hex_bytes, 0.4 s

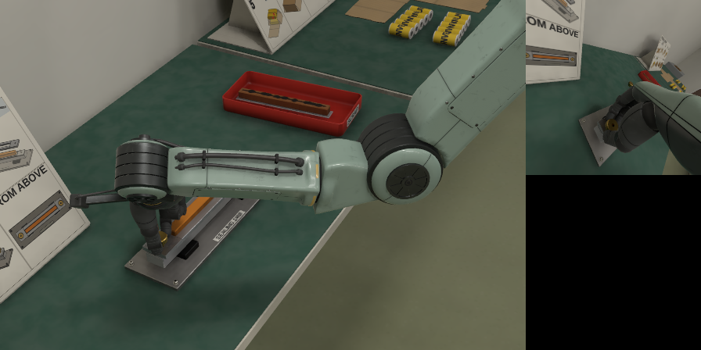R -200 817 908, 0 100 1, -2 -1 100, 19, tips 20 36 148, 31 74 150, 8 75 149, -13 52 68. Camera 1737, -2 61 79, 100 4 0

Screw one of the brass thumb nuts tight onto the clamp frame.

7F77F67D9800800800D1C7E577B81C80D85281380384B813800800800
